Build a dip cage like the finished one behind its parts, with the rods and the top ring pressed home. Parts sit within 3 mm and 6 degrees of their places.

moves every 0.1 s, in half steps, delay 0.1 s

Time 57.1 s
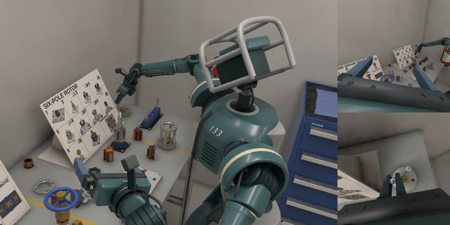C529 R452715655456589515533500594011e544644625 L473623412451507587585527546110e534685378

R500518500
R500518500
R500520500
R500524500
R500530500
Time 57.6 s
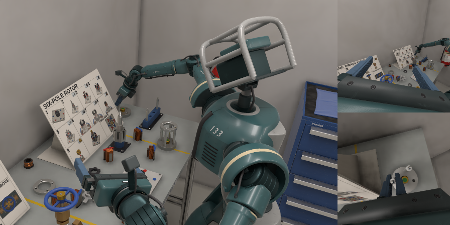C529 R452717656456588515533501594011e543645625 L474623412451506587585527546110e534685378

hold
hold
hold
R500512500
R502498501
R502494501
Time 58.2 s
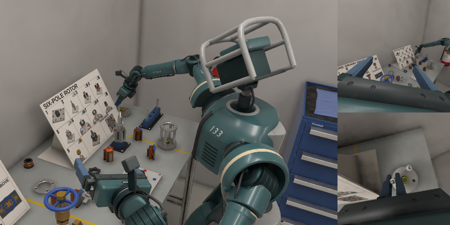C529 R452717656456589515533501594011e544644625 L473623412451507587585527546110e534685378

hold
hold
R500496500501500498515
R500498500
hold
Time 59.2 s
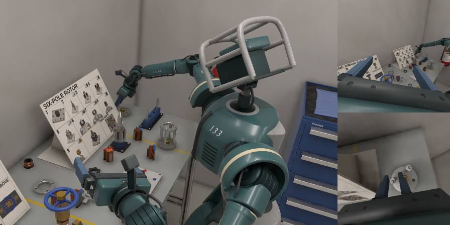C529 R452717656457589515533500594026e544644625 L473623412451507587585527546110e534685378

R500488500
R500472500
R500454500
R501442498500502500508
R520444490498508499500e533490503
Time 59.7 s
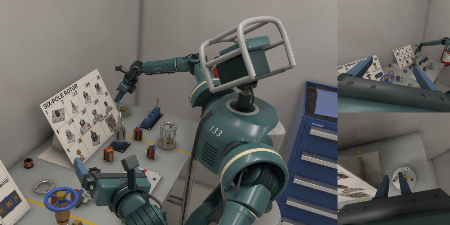C529 R452707655457589515534500594032e546642626 L473623412451507587585527546110e534685378

R540456478497516498500e544482502
R559466467498526496500
R571478459498532496500
R572486457498534496500
R572492460497534495500
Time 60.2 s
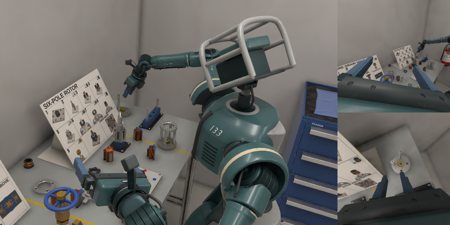C529 R466699647463590523553501585034e558636625 L473623412451507587585527546110e534685378

R572496460495534493500
R573502459497534495500
R573512459495530496500
R569520460495526496500e538484487
R545522472498518496500
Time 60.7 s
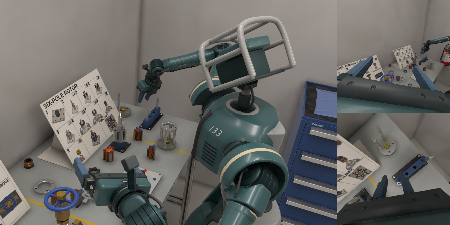C529 R488700635475592529578501563034e573627621 L473623412451507587585527546110e534685378

R522522485500510497500
R509514495498504499500
R503504500
hold
hold
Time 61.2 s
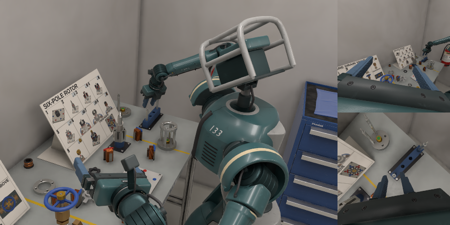C529 R491703633478593530581500559034e574626621 L473623412451507587585527546110e534685378

hold
R498512503500500500494
R495528506
R498548506
R499562502500498500500
R499552502
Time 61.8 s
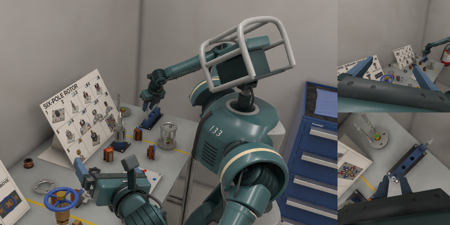C529 R491713634478593530580500560028e570628622 L473623412451507587585527546110e534685378

R500534500
R501516498
hold
R500500500
R500500500500500500472
hold
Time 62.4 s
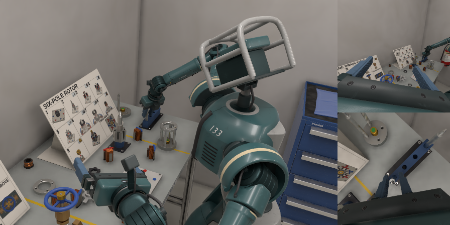C529 R491718634478593530580500560027e568629623 L473623412451507587585527546110e534685378

hold
hold
hold
hold
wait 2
R502490501
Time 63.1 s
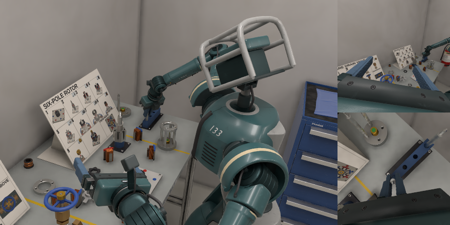C529 R490718634477593530580501560011e568629623 L473623412451507587585527546110e534685378

R502476501
R502454501
R499438502e523492493
R495440506501498498500e519496495
R486452514500494500500
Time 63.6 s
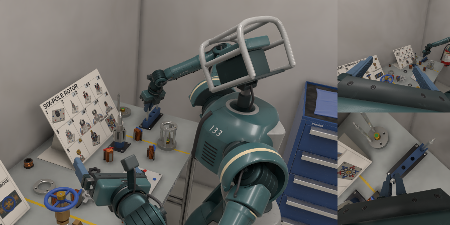C529 R490707634478593530580500560011e573627621 L473623412451507587585527546110e534685378

R470468538500490500500
R454482558500484500500
R443498569500478500500
R438506576500474500500
R438514576500472500500
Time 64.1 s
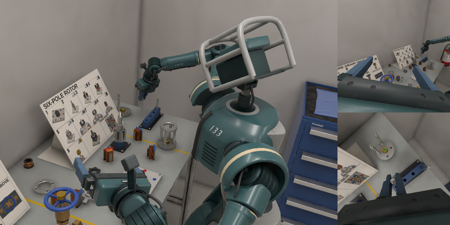C529 R479701648474593526570500571011e564632624 L473623412451507587585527546110e534685378

R442522574502472501500
R449530564502476501500
R459534552502482501500
R474530533502490501500
R488524516502496501500
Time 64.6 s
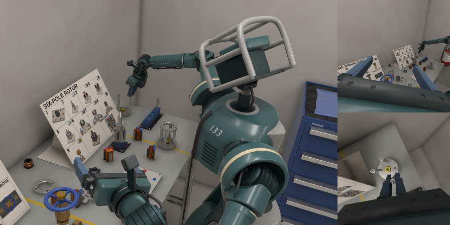C529 R466708665469593519553500585011e550641626 L473623412451507587585527546110e534685378

R496512505
hold
hold
R502500501
hold
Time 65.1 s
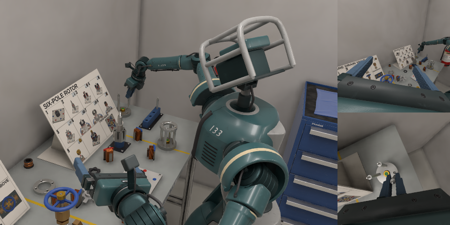C529 R465711667468593520552500585011e549641626 L473623412451507587585527546110e534685378

hold
hold
R493506502
R486512504498498499500
R486518504
R491522505
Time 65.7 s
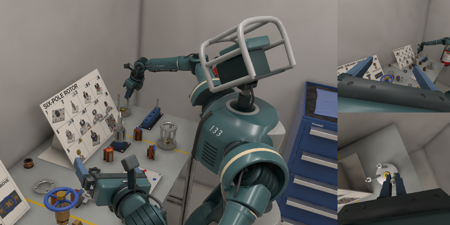C529 R463713668468593519552500586011e546643626 L473623412451507587585527546110e534685378

R495524503
R499520502
R501518498
R501518498
R501524498
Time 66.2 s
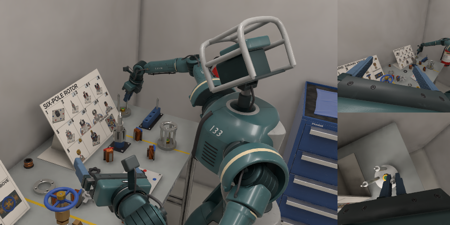C529 R462717668467592519552500585011e544644625 L473623412451506587585527546110e534685378

R500530500500500497500
hold
hold
hold
R501512498
R501498498
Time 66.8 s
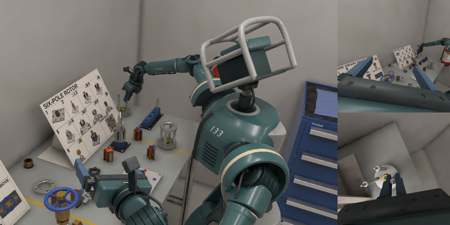C529 R462717668467592520552500585011e544644625 L473623412451506587585527546110e534685378

R501496498
hold
hold
hold
R501498498500500497515
R501500498
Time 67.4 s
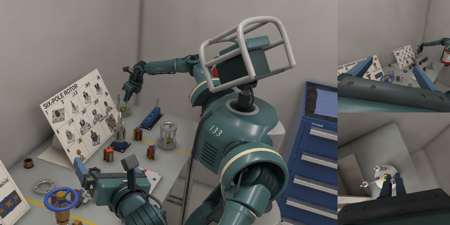C529 R462717668468593519552500585011e544644625 L473622413451507587585527546110e534685378

hold
R500502500500500500500
hold
hold
hold
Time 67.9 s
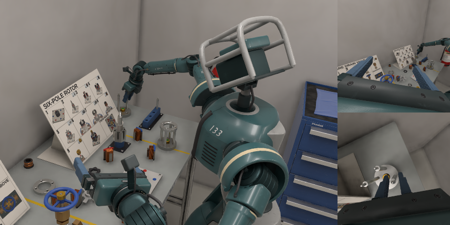C529 R462717668468593519552500585026e544644625 L473623412451507587585527546110e534685378

hold
R500488500
R500472500
R500454500
R503442500500502500508
R521442499500510500500
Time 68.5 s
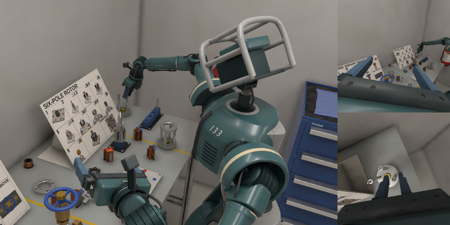C529 R462708668468593520553500585031e546642626 L473623412451507587585527546110e534685378

R544452496500518500500e546482503
R563464494500526500500
R575476493498532499500
R576486494498534499500
R573492494498534499500
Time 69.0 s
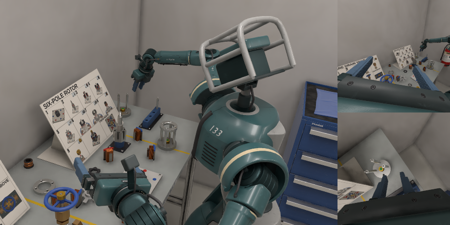C529 R479699666475593527572500569034e562635625 L473623412451507587585527546110e534685378

R576496494498534499500
R577500492500532500500
R577510492500530500500
R570518492498526499500e542486485
R548522494498518499500
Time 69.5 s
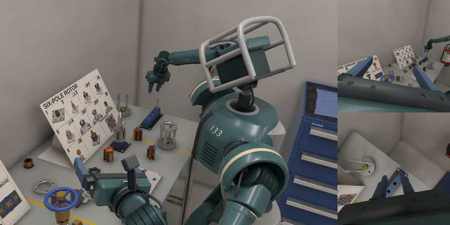C529 R499700664483593532589500547034e574627621 L473623412451507587585527546110e534685378

R524520499500510500500
R510514500
hold
hold
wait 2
R496512505500500500494
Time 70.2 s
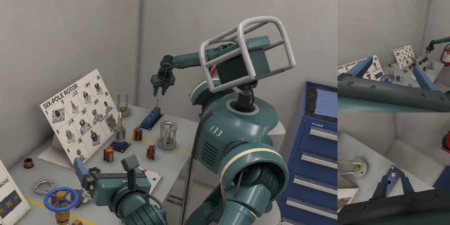C529 R504703664485593533591500540034e578627620 L473623412451507587585527546110e534685378

R494526511
R495548509
R499562504498502499500
R500554500
R500536500
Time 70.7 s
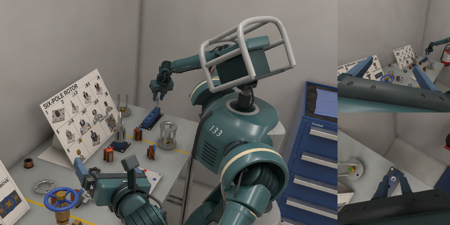C529 R503715666486594532592500540028e572630622 L473623412451507587585527546110e534685378

R502516501
R500504500
hold
R500500500500500500472
hold
hold
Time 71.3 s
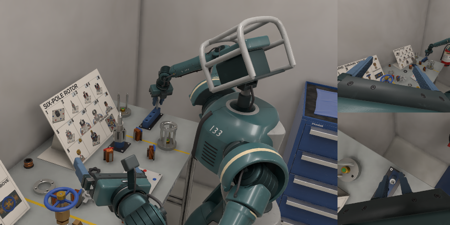C529 R503718666486594533592500540023e571630622 L473623412451507587585527546110e534685378

hold
hold
hold
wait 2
R500488500
R500472500
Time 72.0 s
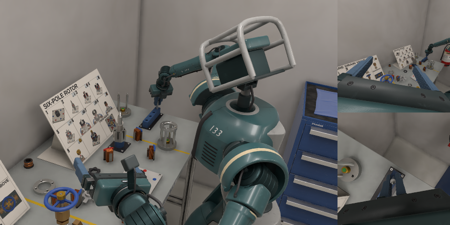C529 R502718666486594532592500540011e571630622 L473623412451507587585527546110e534685378

R501448498
R498432499500498500500e525490491
R485438496500492500500
R466454491500486500500
R444474487500476500500
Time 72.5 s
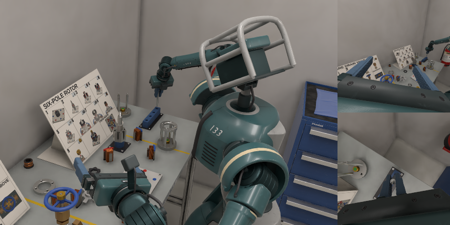C529 R500703665485593532590500543011e575628621 L473623412451507587585527546110e534685378

R430490483500468500500
R426502480500466500500
R431508481500466500500
R434512481500464500500
R435516482502466501500
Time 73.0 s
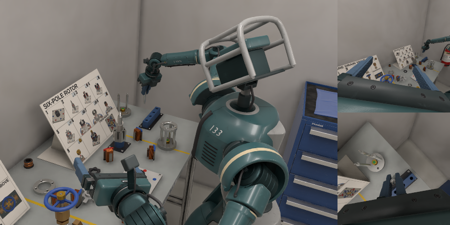C529 R482702660476594526573500568011e563633624 L473623412451507587585527546110e534685378

R435526482502468501500
R438532482500470500500
R459532488500478500500
R481526495499488502500
R494514498
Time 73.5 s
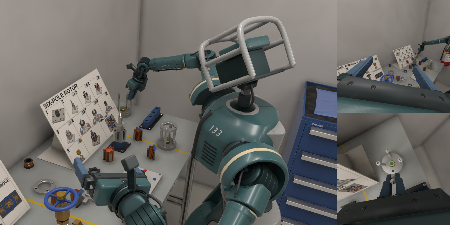C529 R467710656470594519552499585011e553639626 L473623412451507587585527546110e534685378

hold
hold
hold
hold
R493502502
R485508506
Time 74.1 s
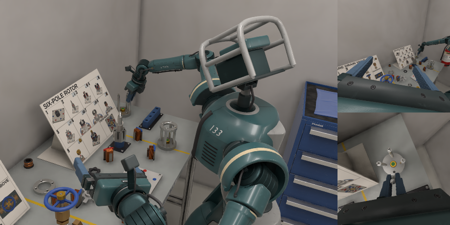C529 R466711656470593518552500586011e552639626 L473623412451507587585527546110e534685378

R485518506
R488524506
R495524503
R500520500
R500518500
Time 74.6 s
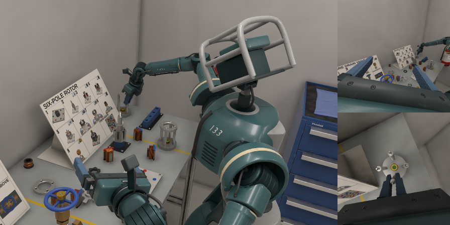C529 R463716657470593518552500586011e548642626 L473623412451507587585527546110e534685378

R500516500
R500522500501500498500
R500526500
hold
R500526500
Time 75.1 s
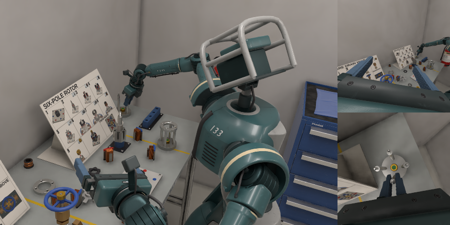C529 R463717657469593519552500585011e548642626 L474623412451506587585527546110e534685379

hold
hold
R500510500
R502496501
R500492500
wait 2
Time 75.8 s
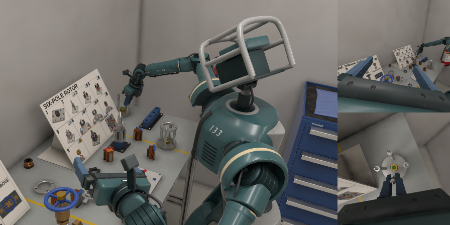C529 R463717657470593519552500586011e548642626 L473623413451507587585527546110e534685378

R503494500
hold
hold
R501496498500500500515
R501498498
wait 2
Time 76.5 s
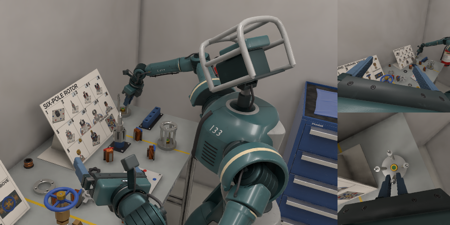C529 R464716657469593519552500585024e549641626 L473623412451507587585527546110e534685378

hold
R500502500
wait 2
R500488500
R500472500
R500458500e514502501
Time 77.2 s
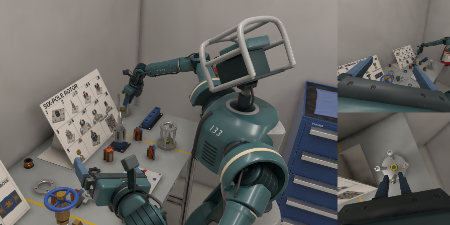C529 R463715657469593518552500586026e549641626 L473623412451507587585527546110e534685378

R498448499
R502450491
R502456478501498498540
R493458454500498500540
R483458428500498500540
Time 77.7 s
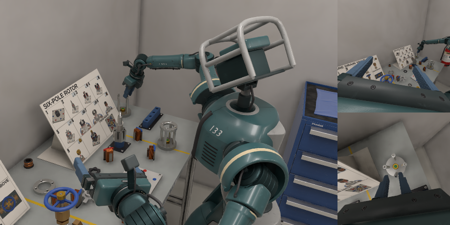C529 R464702653469593519551499586031e553640626 L473623412451507587585527546110e534685378

R475462412500498500540
R470470405500498500540
R466476404500498500540
R466480404500496500540
R464484400500496500534
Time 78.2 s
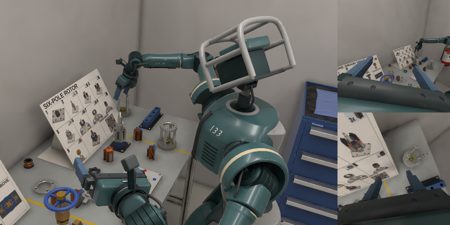C529 R457693631469593518550499587072e549641626 L473623412451507587585527546110e534685378

R464486400499496502500
R463488402499496502500
R460490402500496500500
R460494402500496500500
R461496401500496500500
